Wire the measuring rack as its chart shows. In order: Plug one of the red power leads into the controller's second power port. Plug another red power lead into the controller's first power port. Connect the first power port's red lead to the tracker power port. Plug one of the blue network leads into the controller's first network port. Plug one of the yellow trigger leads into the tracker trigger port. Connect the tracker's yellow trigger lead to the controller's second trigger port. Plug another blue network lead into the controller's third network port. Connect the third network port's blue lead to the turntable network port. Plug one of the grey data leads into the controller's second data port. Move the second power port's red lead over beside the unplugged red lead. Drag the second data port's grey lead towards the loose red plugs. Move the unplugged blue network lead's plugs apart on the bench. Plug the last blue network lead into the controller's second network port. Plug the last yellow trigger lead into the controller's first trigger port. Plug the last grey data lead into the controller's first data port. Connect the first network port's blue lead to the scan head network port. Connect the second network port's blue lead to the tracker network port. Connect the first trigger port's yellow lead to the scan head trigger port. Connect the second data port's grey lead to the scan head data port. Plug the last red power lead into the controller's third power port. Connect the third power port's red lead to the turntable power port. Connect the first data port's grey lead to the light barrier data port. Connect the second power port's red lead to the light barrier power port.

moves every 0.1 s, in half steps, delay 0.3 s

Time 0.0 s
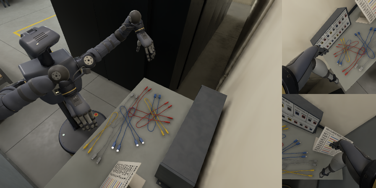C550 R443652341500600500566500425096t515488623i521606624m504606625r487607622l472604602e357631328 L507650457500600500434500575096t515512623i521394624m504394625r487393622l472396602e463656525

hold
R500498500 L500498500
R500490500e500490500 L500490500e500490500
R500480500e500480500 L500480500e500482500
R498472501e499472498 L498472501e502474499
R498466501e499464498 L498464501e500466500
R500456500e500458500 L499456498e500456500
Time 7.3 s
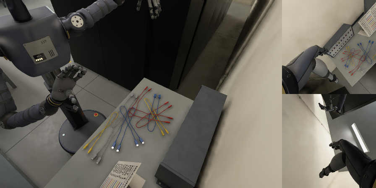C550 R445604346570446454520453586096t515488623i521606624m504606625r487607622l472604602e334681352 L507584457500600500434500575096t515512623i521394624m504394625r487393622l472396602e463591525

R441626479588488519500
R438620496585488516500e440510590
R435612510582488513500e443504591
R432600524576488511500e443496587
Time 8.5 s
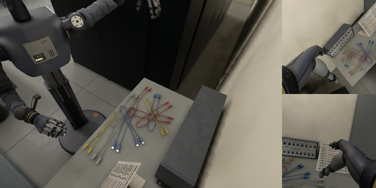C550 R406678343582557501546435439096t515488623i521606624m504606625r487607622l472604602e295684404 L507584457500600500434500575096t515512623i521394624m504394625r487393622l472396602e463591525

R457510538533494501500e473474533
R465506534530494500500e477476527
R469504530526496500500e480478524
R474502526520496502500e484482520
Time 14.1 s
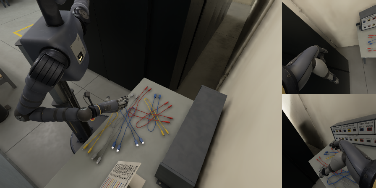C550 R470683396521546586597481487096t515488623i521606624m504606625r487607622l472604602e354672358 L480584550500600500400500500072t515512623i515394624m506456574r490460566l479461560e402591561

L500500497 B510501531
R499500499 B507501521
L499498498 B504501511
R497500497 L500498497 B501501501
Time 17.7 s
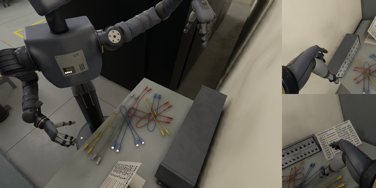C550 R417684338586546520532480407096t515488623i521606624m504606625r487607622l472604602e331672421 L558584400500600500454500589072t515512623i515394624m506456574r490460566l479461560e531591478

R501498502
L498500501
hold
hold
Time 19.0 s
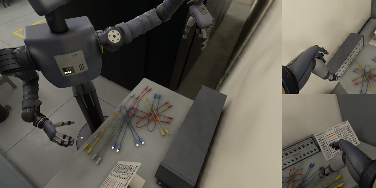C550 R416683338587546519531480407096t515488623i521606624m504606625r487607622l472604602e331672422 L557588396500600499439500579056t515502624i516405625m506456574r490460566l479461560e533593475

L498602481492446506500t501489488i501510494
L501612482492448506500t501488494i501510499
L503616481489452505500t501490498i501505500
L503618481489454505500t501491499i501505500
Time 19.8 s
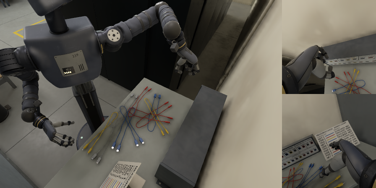C550 R416683338587546519531480407096t515488623i521606624m504606625r487607622l472604602e331672422 L556630388496599487401498514016t517475607i517431608m506456574r490460566l479461560e530592479

L501618482487454499500t500499500i499500501m500500501r500500501l500500501
L501618482487454499500t501491497i502509496m500500498r500500498l500500498
L500616480488454497500t500498500i500501500m500499500r499500500l500501500
L500616480490454496500t500501501i499496501m500500501r500500501
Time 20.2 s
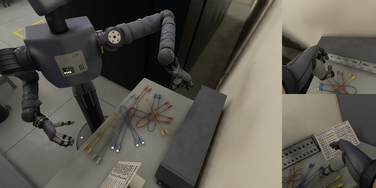C550 R416683338587546519531480407096t515488623i521606624m504606625r487607622l472604602e331672422 L557656383501597477402496480012t517474606i518436607m506457574r490460565l479460559e538600470

L498618481489454494500
L498620481489454494500i499497501e496596441
L498618481489454494500
L497616482490452491500
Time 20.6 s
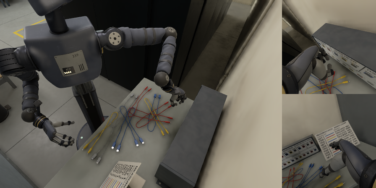C550 R416683338587546519531480407096t515488623i521606624m504606625r487607622l472604602e331672422 L558682379512595470414494449008t517470605i518438606m506456574r490460565l478461559e542620458

L492616486492452491500
L486604493493454488500e436622462
L482594503495456487500e406638479
L466580527499456487500e385634495
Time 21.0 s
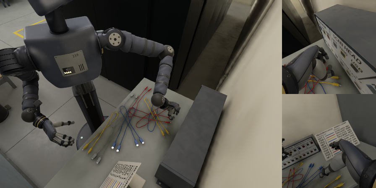C550 R416683338587546519531480407096t515488623i521606624m504606625r487607622l472604602e331672422 L558705375525592469433493426011t517472606i517435607m506457575r490460566l479461560e540641445

L450560552503454486500e372616505
L446536562505460487500e386584514
L456512556506474489500e421550518
L474500535506486493500e454526515
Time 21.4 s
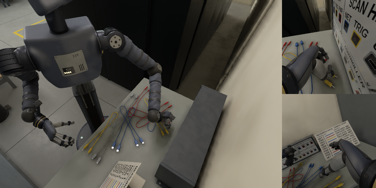C550 R416683338587546519531480407096t515488623i521606624m504606625r487607622l472604602e331672422 L555727375542588476462493408011t517472606i517435608m506457575r490460566l479461560e522668439

L488498518503492497500e475514506
L497500508e486506502
L499500503
hold
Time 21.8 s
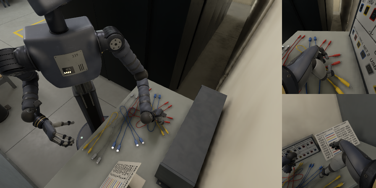C550 R416683338587546519531480407096t515488623i521606624m504606625r487607622l472604602e331672422 L545733387553584491485499401011t517472606i517435608m506457575r490460566l479461560e503681442

hold
L518516497508500499500e495506478
L534532494516500497500e489510459
L538538492519500498500e486512452
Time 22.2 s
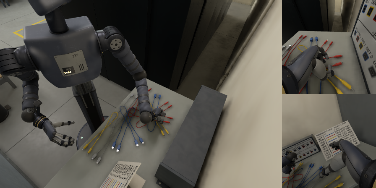C550 R416683338587546519531480407096t515488623i521606624m504606625r487607622l472604602e331672422 L544733389554584493487500401011t517472606i517435608m506457575r490460566l479461560e502682442

L532536493514500498500e486510456
L520530496508500499500e487508469
L511524500e488506481
L504514500e492504492
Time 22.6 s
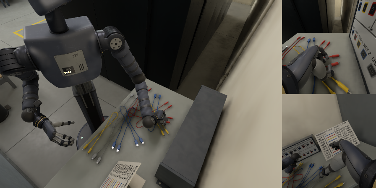C550 R416683338587546519531480407096t515488623i521606624m504606625r487607622l472604602e331672422 L550739388555584501488510401011t517472606i517435608m506457575r490460566l479461560e500683435

Le497500499
hold
Lt500496500i500504500
Lt500495500i501505500
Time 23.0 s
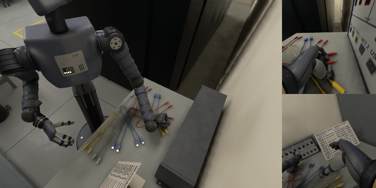C550 R416683338587546519531480407096t515488623i521606624m504606625r487607622l472604602e331672422 L553744388555583504488513402011t517472606i517435608m506457575r490460566l479461560e497685430

hold
Li501505500
Lt500498500i500505500
Li500505500
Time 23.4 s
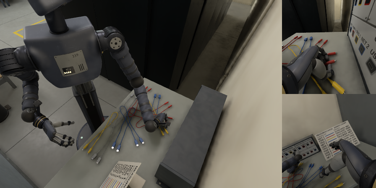C550 R416683338587546519531480407096t515488623i521606624m504606625r487607622l472604602e331672422 L553744387555583504488513402007t518469606i518437608m506457575r490460566l479461560e497685431

Lt500497500i500505500
Lt500498499i501503499
Lt501491495i502510494m500500497r500500497l500499498
Lt502484490i504516489l501500497
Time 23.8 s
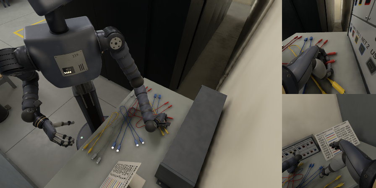C550 R416683338587546519531480407096t515488623i521606624m504606625r487607622l472604602e331672422 L553744387555583504488513402001t518466606i518443608m506457575r490460566l479461560e497685431

Lt502481489i504518488m500500497r500500497l501499497
Lt501485492i503514491m500500497r500500497l501499497
Lt501488494i502512493m500500497r500500497
Lm500500497r500500497l500500498
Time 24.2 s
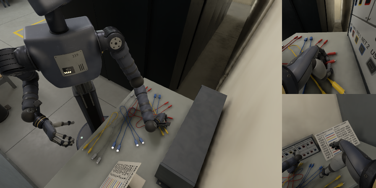C550 R416683338587546519531480407096t515488623i521606624m504606625r487607622l472604602e331672422 L553744388555583504488513402000t518466606i518444608m506457572r490460564l479461558e497685431

Lm500500497r500500497l500500498
hold
Lt502487493m500500497r500499497l500499498
Lm500500497l500499498
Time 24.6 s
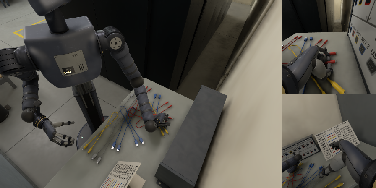C550 R416683338587546519531480407096t515488623i521606624m504606625r487607622l472604602e331672422 L553744388555583504488513402000t518466607i524445609m506457569r490460561l479460555e497685431

hold
L500492500t503483490i496514491m500499498r499499499l500499499
L500466500t503481488i496516489e485506506
L499438498500502500500t503484490i498515490m500499498r500499499l500499499e470512511
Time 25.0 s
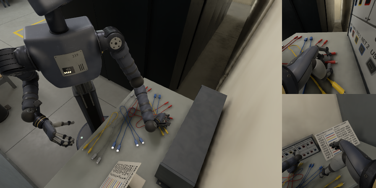C550 R416683338587546519531480407096t515488623i521606624m504606625r487607622l472604602e331672422 L553744388555583504488513402000t517466607i526445608m506457566r490459558l479459553e497685431

L491416493498504501500t502486492i501514491m500499499r500499499e463514509
L477416482497508503500t503484490i503517488r500498499e454516500
L458440457493516505500t503481488i504519486e447516483
L449472432493522505500t504479486i504521484
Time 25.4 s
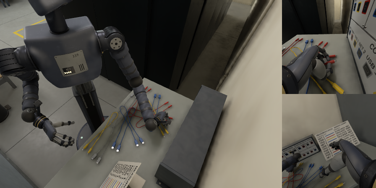C550 R416683338587546519531480407096t515488623i521606624m504606625r487607622l472604602e331672422 L553737387555584504487513402000t516465607i519444609m506456563r490458556l478458551e494686432

L457502414493528505500t504477484i505523482
L468520405493532505500t504480487i505520485
L475528406492532506500t503484490i503517488m500500499r500499499l500500499
L486526417493528505500r500500499
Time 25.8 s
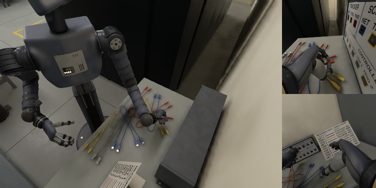C550 R416683338587546519531480407096t515488623i521606624m504606625r487607622l472604602e331672422 L545724378551586494476508403001t516465607i519444609m506455562r490457556l478458551e485689430

L505518441494518502500t503481488i504519486
L517510462t503479486i504521484m500500501r500500501l501500501
L514506481498502501500
L508502492t503483490i503518487m500499500r499500500
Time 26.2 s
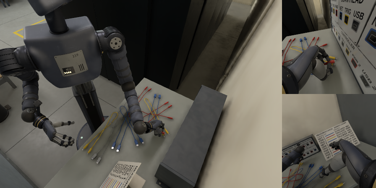C550 R416683338587546519531480407096t515488623i521606624m504606625r487607622l472604602e331672422 L540729360546587481457503410001t517465607i519444610m506455562r490456555l478458550e483689422

Lt503487493i503514491m500500499l500500499
Lr500500499
Ll500501500
hold
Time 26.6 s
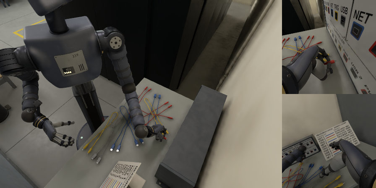C550 R416683338587546519531480407096t515488623i521606624m504606625r487607622l472604602e331672422 L542731353544587476452501412001t516465607i519444610m506455562r490456556l478458551e484688418

hold
L516496491499506498500
L532494482497510497500e525492498
L531494480497508499500
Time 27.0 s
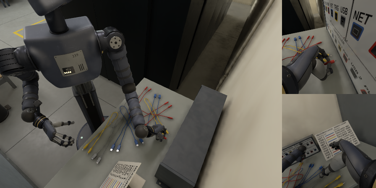C550 R416683338587546519531480407096t515488623i521606624m504606625r487607622l472604602e331672422 L542731353544587476452501412001t517465607i518444610m506455561r490457555l478458550e485688418

L524498485
L515500489
L509498492
L510498493
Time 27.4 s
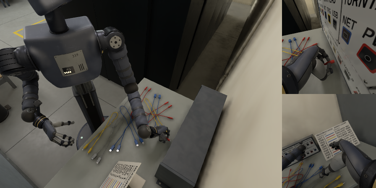C550 R416683338587546519531480407096t515488623i521606624m504606625r487607622l472604602e331672422 L547730350544586473447500415001t517465607i518444610m506455561r490457555l478459550e488686417

L510500493
L511500491t503485491i504516489m500500501r500500501
L510498487t503482490i504518487
L512498486t504480488i505520485
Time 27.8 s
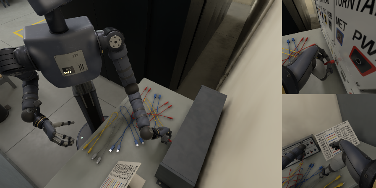C550 R416683338587546519531480407096t515488623i521606624m504606625r487607622l472604602e331672422 L550730348544586473447500415001t516465607i518444610m506455561r490457555l478459550e490686415

L513498484t504478486i505522483
L514498483t505476484i506524480
L514498481t505475483i506525479
L516498480
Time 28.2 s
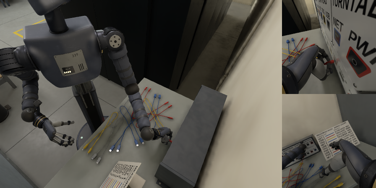C550 R416683339587546519531480407096t515488623i521606624m504606625r487607622l472604602e331672422 L551730347543586474448500415000t516465606i518444610m506455562r490457556l478459551e490685413

L517496478t507476483
hold
hold
hold
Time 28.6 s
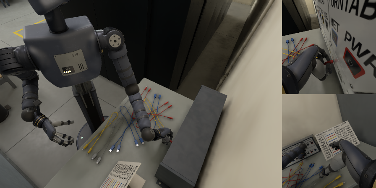C550 R416683339587546519531480407096t515488623i521606624m504606625r487607622l472604602e331672422 L552730346544586474448500415000t513464606i518443610m506455562r490457556l478459551e491685412

L502498495500502500500t506482489i505521485
L495500504t502494497i502508496
L496500506502500499500t500501500i500499500
L495500504t499502500i499498500
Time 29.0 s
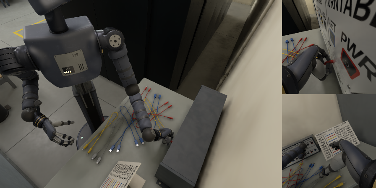C550 R416683339587546519531480407096t515488623i521606624m504606625r487607622l472604602e331672422 L552730346544586474448500415000t513463606i518443610m506455562r490457556l478459551e491684411

L496500502t499504500i499496500
Lt499505500i499495500
L501500502t501507501i499491498m500501505r500502503l501501503
Lt503504500i500494498m500502507r500501503
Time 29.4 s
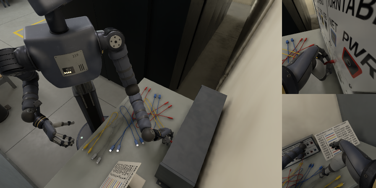C550 R416683338587546519531480407096t515488623i521606624m504606625r487607622l472604602e331672422 L552730346544586474448501415002t513465606i518441610m506455562r490457556l478459551e490685412

L500500500i500497498m500501508r500502506l501502506
L493488505t503501500m500500506r500501503l500501503
L485462515500496500500i500501500m500500505
L486446539501484502500i500501500r500500502l500500502e500506522
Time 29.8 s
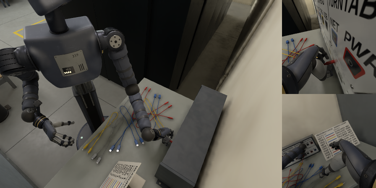C550 R416683338587546519531480407096t515488623i521606624m504606625r487607622l472604602e331672422 L552730347544586474448501415011t515471606i517433608m506456568r490458559l478460553e490685412

L499450570500466504500e505504517
L515460591502450506500
L522462597502444506500r500500502l501500502e488502497
L524462598501442506500r500500502e453506470
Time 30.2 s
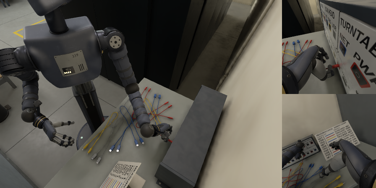C550 R416683338587546519531480407096t515488623i521606624m504606625r487607622l472604602e331672422 L549722353545587478455501411011t517472607i517434608m506457574r490459562l478461557e490686415

L522466602501442506500e433504446
L516472604501442506500r500501501e443496437
L515480607500442504500r500501501e467490442
L514498609501442502500e488490462
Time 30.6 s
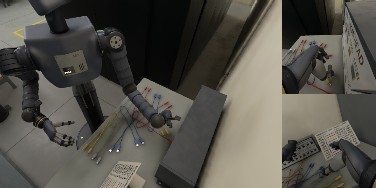C550 R416683338587546519531480407096t515488623i521606624m504606625r487607622l472604602e331672422 L554714375546589496494499400011t517472607i517434608m506457574r490459565l479461559e486687415

L509522609499446498500e501498491
L501550600501452493500e505506522
L491580580506458489500e499510529
L487590556511466489500e496506517
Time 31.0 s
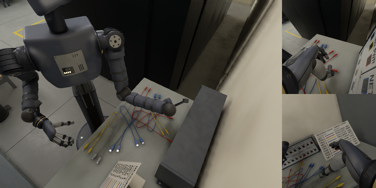C550 R416683338587546519531480407096t515488623i521606624m504606625r487607622l472604602e331672422 L557711398541590514535498406011t517472607i517434608m506457574r490460566l479461559e478685404

L487578530511476491500
L492552512508486494500
L497528503506494498500
L499512503502498499500
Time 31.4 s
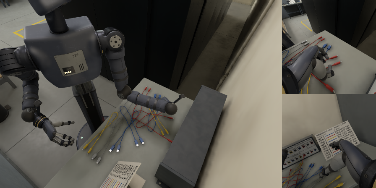C550 R416683338587546519531480407096t515488623i521606624m504606625r487607622l472604602e331672422 L555728414541586530560499420011t517472607i517434608m506457574r490460566l479461559e478687408

hold
L498500501500500500500
hold
hold
